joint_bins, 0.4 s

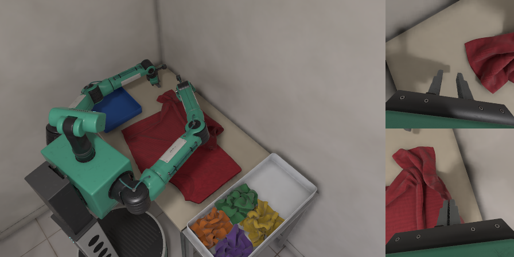R joints 92 2 -106 55 -92 50 -16, 807 87 130, 44 27 -86, 88 -33 35, 2. L joints 68 32 -61 53 60 -71 -28, 839 359 56, 36 -1 -93, -66 -71 -25, 30. Torso joints 633. Base. Camera -226 -774 1543, 48 38 -79, 62 -78 0

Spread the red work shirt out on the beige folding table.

128 128 128 128 128 128 128 5 129 142 136 158 141 104 134 77 128 128 128 128
